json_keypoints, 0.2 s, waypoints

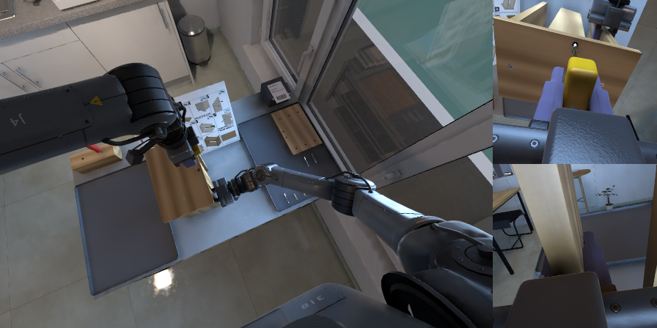R 390 90 191, 2 100 -1, 100 -2 0, 20. L 460 41 430, -1 0 -100, -100 -3 1, 26. Base. Camera 209 -21 965, 30 -13 -94, -40 -92 0
{"right": {"points": [387.0, -30.5, 191.7, 369.7, 90.0, 191.1, 409.9, 89.0, 191.1]}, "left": {"points": [460.8, 41.0, 550.2, 437.1, 40.9, 430.4, 482.6, 42.0, 430.0]}, "base": [0.0, 0.0, 0.000]}

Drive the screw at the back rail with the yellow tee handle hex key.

{"right": {"points": [386.7, -29.9, 191.6, 378.4, 90.2, 191.4, 398.8, 89.9, 191.3]}, "left": {"points": [459.6, 41.2, 543.2, 450.6, 45.5, 423.2, 468.9, 37.4, 423.2]}, "base": [0.2, 0.1, 0.000]}
